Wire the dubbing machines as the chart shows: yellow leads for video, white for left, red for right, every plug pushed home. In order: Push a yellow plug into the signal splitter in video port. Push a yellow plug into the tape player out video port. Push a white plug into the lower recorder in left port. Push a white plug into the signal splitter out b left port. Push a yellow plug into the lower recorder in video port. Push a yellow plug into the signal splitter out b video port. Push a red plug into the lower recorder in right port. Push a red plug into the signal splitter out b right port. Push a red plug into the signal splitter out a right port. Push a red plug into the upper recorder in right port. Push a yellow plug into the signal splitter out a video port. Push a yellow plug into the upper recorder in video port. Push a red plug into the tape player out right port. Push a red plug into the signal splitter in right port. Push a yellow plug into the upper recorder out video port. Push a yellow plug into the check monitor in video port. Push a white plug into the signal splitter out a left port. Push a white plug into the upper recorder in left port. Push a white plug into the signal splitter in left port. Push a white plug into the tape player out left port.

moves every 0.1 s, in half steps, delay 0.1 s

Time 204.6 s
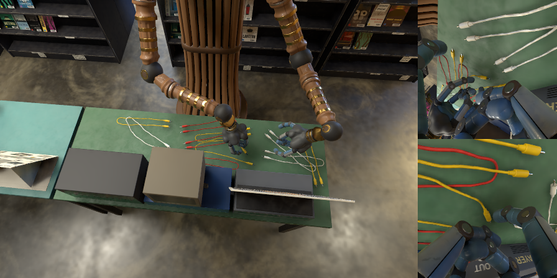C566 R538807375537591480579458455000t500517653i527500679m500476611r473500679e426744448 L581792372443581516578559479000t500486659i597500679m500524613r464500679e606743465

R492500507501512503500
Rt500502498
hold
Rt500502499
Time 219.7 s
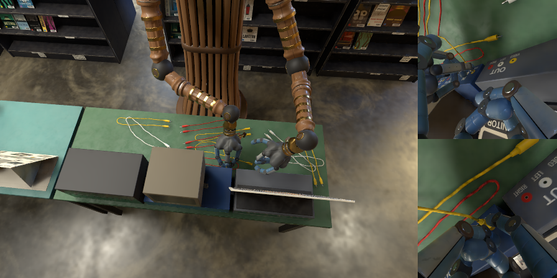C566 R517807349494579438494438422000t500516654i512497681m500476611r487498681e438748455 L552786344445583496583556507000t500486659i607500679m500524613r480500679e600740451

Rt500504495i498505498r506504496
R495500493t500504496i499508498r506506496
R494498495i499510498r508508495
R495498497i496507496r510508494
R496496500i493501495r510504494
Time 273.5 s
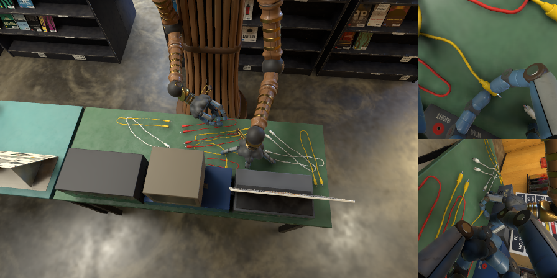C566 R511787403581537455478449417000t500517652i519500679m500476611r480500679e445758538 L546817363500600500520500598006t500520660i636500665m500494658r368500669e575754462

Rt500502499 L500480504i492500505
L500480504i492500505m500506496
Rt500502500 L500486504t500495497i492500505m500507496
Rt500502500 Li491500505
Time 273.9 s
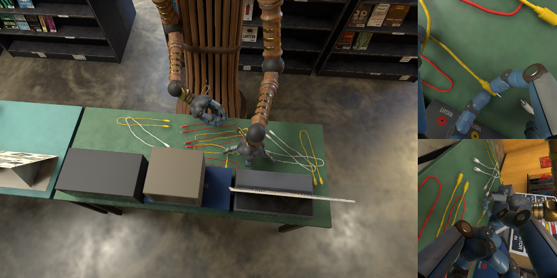C566 R511787403581537455478449417000t500517653i519500679m500476611r480500679e445758538 L546814363500600500520500598006t500519661i627500671m500494659r371500671e576754463

Rt500502500 Li491500504m500508495
Rt500503498 Lt500494496i493500503
Rt500504495
hold
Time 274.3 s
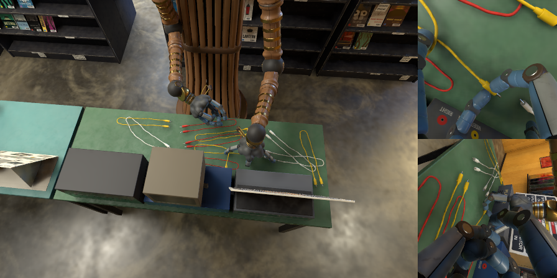C566 R511787403581537455478449417000t500515656i519500679m500476611r480500679e445758538 L546814363500600500520500598005t500519661i617500676m500494660r371500671e576754463

Rt500504494 L500498500
hold
hold
hold
Rt500502498 L503490508494506504500
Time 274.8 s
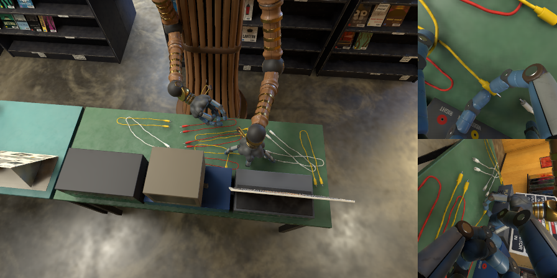C566 R511787403581537455478449417000t500517652i519500679m500476611r480500679e445758538 L546814363500600500520500598005t500519661i617500676m500494660r371500671e576754462

Rt500502499 L504480515488514505500
L505476521487518507500
Rt500502499 L507474521485520508500
Rt500502499 L505474521484522510500
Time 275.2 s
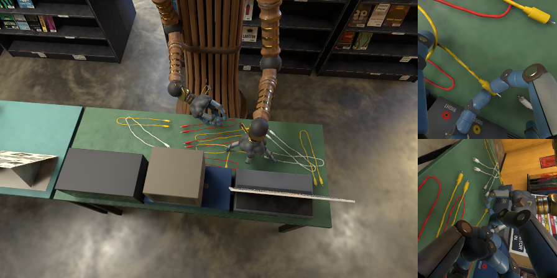C566 R511787403581537455478449417000t500517653i519500679m500476611r480500679e445758538 L547810365496600494528507596005t500519661i617499676m500494660r371500671e573757470

Rt500502500 L503476521484522510500
Rt500502500 L505480521484522510500
Rt500502498 L506482519483522507500
Rt500504495 L507484517483522507500
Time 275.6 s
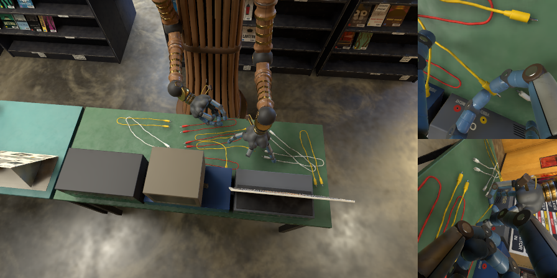C566 R511787403581537455478449417000t500515656i519500679m500476611r480500679e445758538 L548805369486597482543522587005t500519661i616500676m500494661r371500671e563761483

Rt500504494 L505486516484522510500
Rt500504495 L505488516484522510500
Rt500503496 L505490516483522507500
L504490518485522508500e451498518
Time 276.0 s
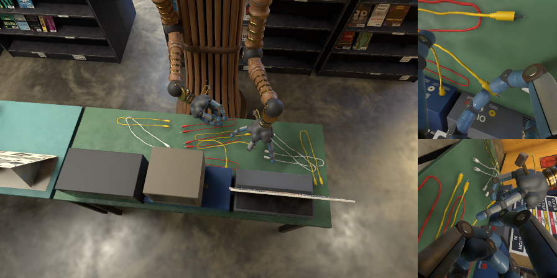C566 R511787403581537455478449417000t500517653i519500679m500476611r480500679e445758538 L549802372475593473555537575005t500519661i616500676m500494661r371500671e551762491

R502500501 L504490518484522510500
R515502496 L504490515484522510500
R530506488t500502499 L504492515484522510500
R544510484 L506492514484522510500
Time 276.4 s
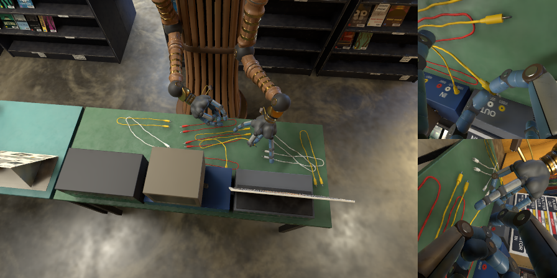C566 R513787402582537455478449417000t500517652i519500679m500476611r480500679e445758538 L550800375463587467564549559005t500519661i616500676m500494661r371500671e541761494

R554510482t500502499 L506494514484522510500
R558510482t500502499 L506494514484522510500
R558510482t500502500 L504494513484522510500
R557512484t500502500 L504494513484522510500
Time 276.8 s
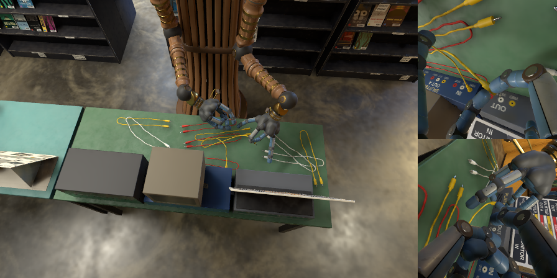C566 R524790398582537456478449417000t500517654i519500679m500475611r480500679e444759531 L551798377451579463569561540005t500519661i616500676m500494661r371500671e539761495

R555512485 L505494512484522510500
R549510487t500504495 L504496511484520510500
R541508489 L503498508487518509500
R531506491t500504494 L503500508490514506500
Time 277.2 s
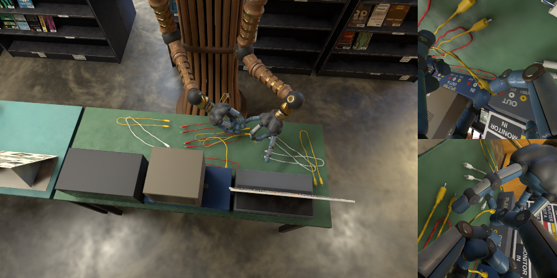C566 R536793394581537455478449417000t500515656i519500679m500476611r480500679e442761523 L551797380440571463569570520005t500519661i616500676m500494661r371500671e541761495

R524504492 L501500507493512505500
R513502497
R502500501 L499496502
hold
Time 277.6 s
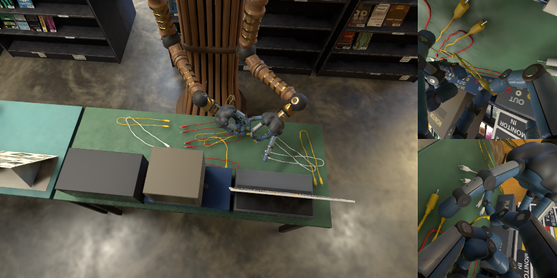C566 R542794392581537455478449417000t500517652i519500679m500476611r480500679e442761518 L552797381434566464567573510005t500519661i616500676m500494661r371500671e544762494

Rt500502499
R500498500
R508502497t500502499
R513506496500502500500t500502499
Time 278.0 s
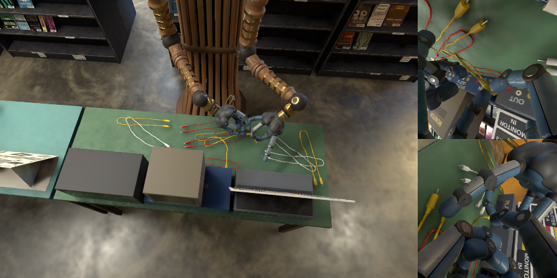C566 R542794392581537455478449417000t500517653i519500679m500476611r480500679e442761518 L552797381434566464567573511005t500519661i616500676m500494661r371500671e544762494

R519508494t500502500
R524508492502502501500t500502500
R521508490t500503498
R516506490500502500500t500504495
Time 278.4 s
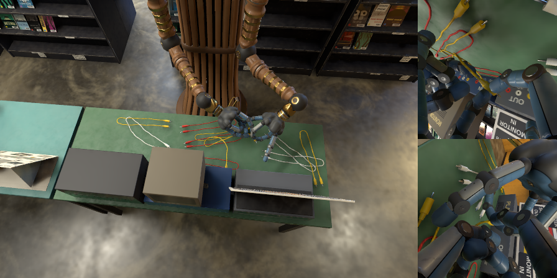C566 R547796390581538455477450417000t500515656i519500679m500476611r480500679e441762514 L552797381434566464567573511005t500519661i616500676m500494661r371500671e544762494

R513506491
R509502491t500504494
R504500497t500503496
hold
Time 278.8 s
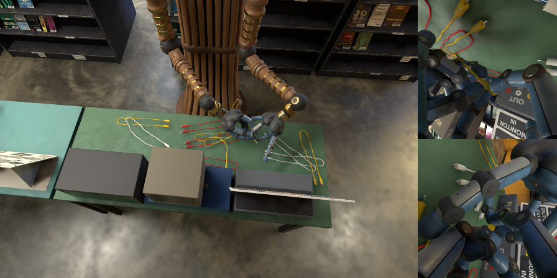C566 R550798387580538454476450417000t500517653i519500679m500476611r480500679e440762509 L552797381434566464567573511005t500519661i616500676m500494661r371500671e544762494

hold
hold
Rt500502498i493500499r507500499
Rt500502499 Lt500494497m500509493
Ri493500499r508500499
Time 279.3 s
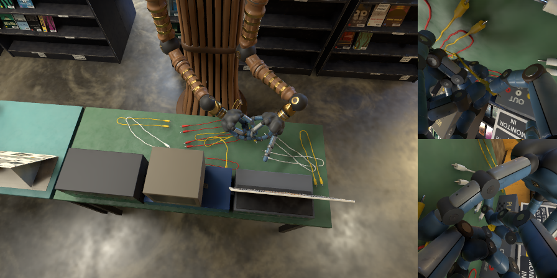C566 R550798387580538454476450417000t500517652i518500678m500476611r481500679e440762509 L552797381434566464567573511005t500519661i616500676m500494661r371500671e544762494

Rt500502500i492500498r509500497
Ri492500498r510501497
Rt500502500r511501496
R499498502t500503498i490500496r512502495
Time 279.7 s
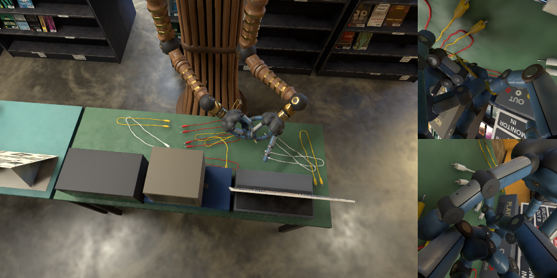C566 R550798387580538454476450417000t500516655i510500678m500476611r488499679e440762509 L552797381434566464567573511005t500518662i616500676m500494661r371500671e544762494

Rt500504495i488500494r515502491
Ri486500492r516503490
Rt500504494i484499490
Lt500493495m500509493
hold
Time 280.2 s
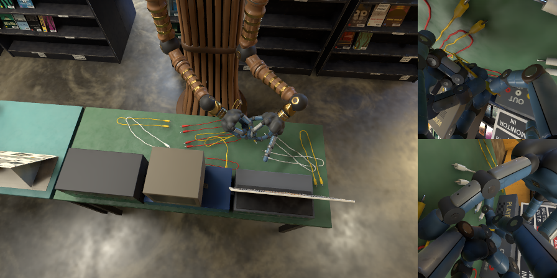C566 R550798387580538454476450417000t500517653i510501678m500476611r489500679e440762509 L552797380434566464567573511005t500519662i616500676m500494661r371500671e544762494

L498500504t500495496m500507495
Lt500498499m500503498
L501502503t500501500m500499500
L503502499t500502500
